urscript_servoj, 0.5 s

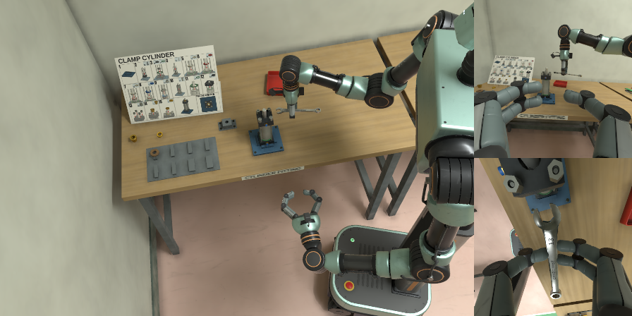R joints 17 7 90 6 -110 81, 493 -280 1025, -5 -1 -100, 15 -99 0, 9, tips 0 -14 129, 12 12 130, -12 12 130. L joints -11 11 83 114 -73 -20, 422 95 1081, 37 -92 11, -93 -37 0, 29, tips 0 24 129, 12 -23 131, -12 -23 131. Torso joints 943. Base. Camera 371 761 2317, 19 -52 -84, -97 -21 -9
servoj([0.3004, 0.1158, 1.5629, 0.1084, -1.9153, 1.4122]) # right
rq_move(236) # right
set_thumb([0.000, -0.014, 0.129]) # right
set_index([0.012, 0.012, 0.130]) # right
set_middle([-0.012, 0.012, 0.130]) # right
servoj([-0.1860, 0.1910, 1.4561, 1.9825, -1.2665, -0.3514]) # left
rq_move(196) # left
set_thumb([0.000, 0.024, 0.129]) # left
set_index([0.012, -0.023, 0.131]) # left
set_middle([-0.012, -0.023, 0.131]) # left
set_torso([0.943])
set_base([0.000, 0.000, 0.0000])

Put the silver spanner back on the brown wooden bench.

servoj([0.3534, 0.1934, 1.4696, 0.1637, -1.8736, 1.0430]) # right
rq_move(255) # right
set_thumb([0.000, -0.009, 0.126]) # right
set_index([0.012, 0.007, 0.127]) # right
set_middle([-0.012, 0.006, 0.127]) # right
set_index([0.012, -0.022, 0.131]) # left
set_middle([-0.012, -0.023, 0.130]) # left
set_base([0.000, 0.000, -0.0001])
